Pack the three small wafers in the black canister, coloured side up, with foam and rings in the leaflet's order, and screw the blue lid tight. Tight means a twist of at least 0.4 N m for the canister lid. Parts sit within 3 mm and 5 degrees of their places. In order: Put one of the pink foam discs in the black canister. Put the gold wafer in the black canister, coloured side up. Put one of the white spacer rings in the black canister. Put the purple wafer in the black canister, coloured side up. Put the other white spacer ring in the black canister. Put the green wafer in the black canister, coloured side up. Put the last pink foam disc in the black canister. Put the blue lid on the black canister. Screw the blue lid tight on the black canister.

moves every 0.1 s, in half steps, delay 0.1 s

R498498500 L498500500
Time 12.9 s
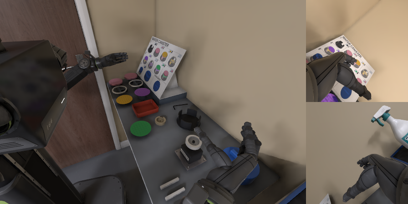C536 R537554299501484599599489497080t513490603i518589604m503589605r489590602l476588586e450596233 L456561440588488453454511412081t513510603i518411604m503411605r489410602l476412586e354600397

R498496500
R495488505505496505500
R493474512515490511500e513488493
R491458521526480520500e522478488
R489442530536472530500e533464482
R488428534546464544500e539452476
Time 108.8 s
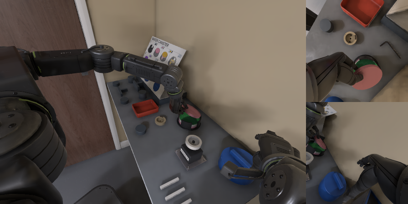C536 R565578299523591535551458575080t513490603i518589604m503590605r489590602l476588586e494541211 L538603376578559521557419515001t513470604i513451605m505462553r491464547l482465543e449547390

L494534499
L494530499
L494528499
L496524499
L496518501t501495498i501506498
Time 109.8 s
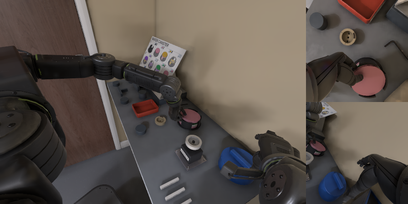C536 R565578299523591535551458575080t513490603i518589604m503590605r489590602l476588586e494541211 L538612376578559521557419515003t514471604i513448606m506462553r491464547l482465543e449554389

Li500498500
Lm500500501r500500501
Lt500502500m500500502l500501503
Rt500505501i500495501m500494500r500494500l500496502 L491498498m500501506r500502505
Rt500511501i500489501m500489500r500489500l500492504 L484498496t499502501m500501503r501503505l501502503
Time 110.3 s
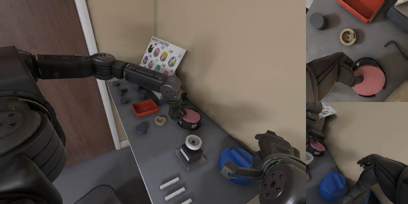C536 R565578299523591535551458575080t513490603i518589604m503590605r489590602l476588586e494541211 L538612376578559521557419515008t513474604i513446605m506462554r491464547l482465544e449554389

Rt500511501i500487501m500488500r500488500l500492504 L476498494m500501505r500501505l501502503
Rt500512500i500489500m500488500r500488500l500494503 L469500493m500500504r500500504
Rt500511500i500489500m500488500r500488500l501493502 L465494492m500500504
Rt500512500i500489500m500488500r500488500l501489502 L461480491498498500500l500500501
R499498502498502500500t500507500i500493500r500493500 L461456491499496502500m500500502r500500501
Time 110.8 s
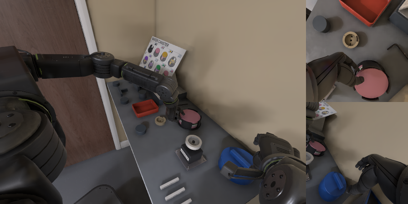C536 R565578299523591535551458575053t513506605i518572606m503572605r490572602l477577591e494541211 L534612375578559521557419515009t513476605i513446605m506463561r492466554l482468548e446553393

R499500506499504502500t500509499m500498499r500495500l500492500 L464434494499494504500
R503506514495508505500t500499500i500497500m500498500r500498500l500499500 L460422504499494504500l500499501
R510512522490512509500t500503500i500497500m500497500r500497500l500496500 L450426516497492505500e477442539
R514516532485518514500t500509499i500494499m500497500e529500518 L430440536497490505500e461424553
R521520542480526519500t500501500i500499500l500499500e558502545 L410458555498490507500e445408561
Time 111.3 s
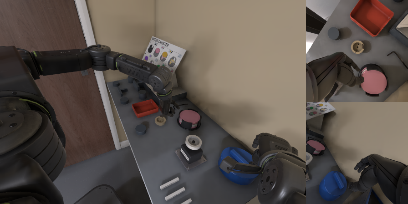C536 R566579301522592532554461574036t513514604i518563606m503564605r490563602l477567592e496541213 L526601374576560523558420517009t513476605i513446605m506463563r492466555l482467550e442547400

R525524550479530522500t500505500i500497500m500498500l500499500 L393470567496488509500e428412567
R528528555477532522500t500498500i500501500m500499500 L384476574496488509500e417420566
R530532554476534520500i500501500 L381478577496488509500e410430561
R529534551476534520500 L381478577496488509500e401446559
R525536545476532520500 L381480577496488509500
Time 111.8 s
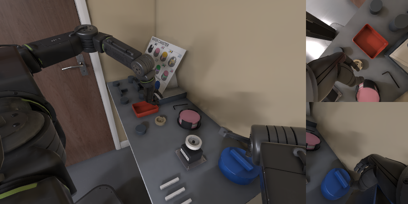C536 R571585310511598515572481566030t513519604i518561605m503561605r490562602l477564592e509541224 L506594387572564527559423523009t513476605i513446605m506463563r492466555l482467550e428530414

R520536538478530520500 L381480577496488509500
R513540530483522514500 L382480574496488509500
R507544521490514509500 L382480574496488509500e384484539
R503544512 L388480571498488507500e391472525
R501534506 L398482564498490507500e399470516
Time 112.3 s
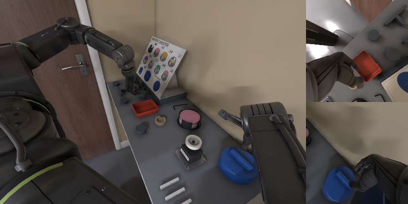C536 R575593317500600501585499553031t513518604i518561605m503561605r490562602l477564592e520543237 L482591403566568531561427530009t513476605i513446605m506463563r492466555l482467550e405524425

R499522502 L418484551498492507500
L439490538
L463494526499496504500
hold
L491498506
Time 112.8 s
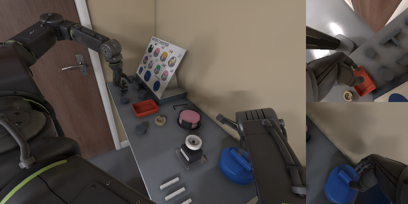C536 R576598318500600500585500552031t513518604i518561605m503561605r490562602l477564592e521544239 L467588413562571533562429534009t513476605i513446605m506463563r492466555l482467550e389521428

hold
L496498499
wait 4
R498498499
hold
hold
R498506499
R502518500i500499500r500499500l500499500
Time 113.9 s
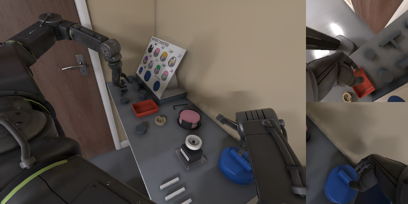C536 R576598317500600500585500552031t513518604i518561605m503561605r490562602l477564592e520544239 L466588414561571534562430535009t513476605i513446605m506463563r492466555l482467550e388521428

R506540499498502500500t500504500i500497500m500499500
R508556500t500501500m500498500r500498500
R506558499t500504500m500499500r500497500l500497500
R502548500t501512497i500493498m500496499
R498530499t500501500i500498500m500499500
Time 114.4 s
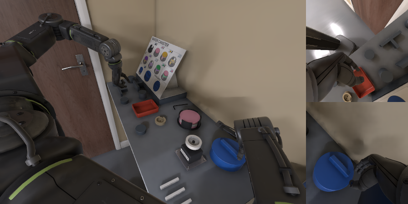C536 R577606317499600499586501551027t513520604i518558605m503560605r490560602l477562592e521546241 L466588414561571534562430535009t513476605i513446605m506463563r492466555l482467550e388521428

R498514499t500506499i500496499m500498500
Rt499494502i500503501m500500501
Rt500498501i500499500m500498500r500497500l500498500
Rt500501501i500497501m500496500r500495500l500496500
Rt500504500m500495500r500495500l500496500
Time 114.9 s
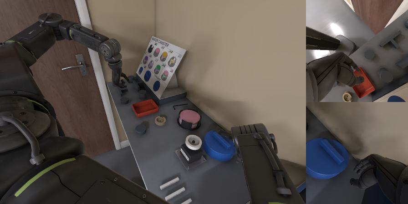C536 R577610317500600499586501551021t513523604i518556605m503557605r490558602l477560592e522547241 L466588414561571534562430535009t513476605i513446605m506463563r492466555l482467550e388521428

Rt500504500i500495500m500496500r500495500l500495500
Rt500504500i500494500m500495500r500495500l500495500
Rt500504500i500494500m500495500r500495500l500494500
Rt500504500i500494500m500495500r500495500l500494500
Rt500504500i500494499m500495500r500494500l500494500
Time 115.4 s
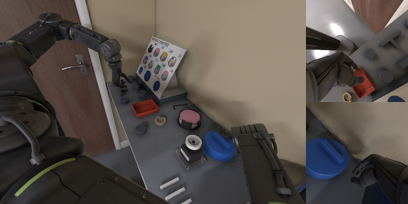C536 R577610317500600499586501551007t513529604i518548606m503550605r490549602l477552592e522547241 L466588414561571534562430535009t513476605i513446605m506463563r492466555l482467550e388521428

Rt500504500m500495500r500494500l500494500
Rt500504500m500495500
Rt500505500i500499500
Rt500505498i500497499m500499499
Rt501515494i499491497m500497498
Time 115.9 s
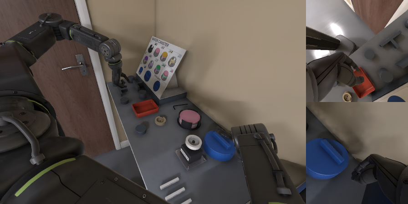C536 R577610317500600499586501551000t513534605i518543605m503543605r490542602l477544592e522547241 L466588414561571534562430535009t513476605i513446605m506463563r492466555l482467550e388521428

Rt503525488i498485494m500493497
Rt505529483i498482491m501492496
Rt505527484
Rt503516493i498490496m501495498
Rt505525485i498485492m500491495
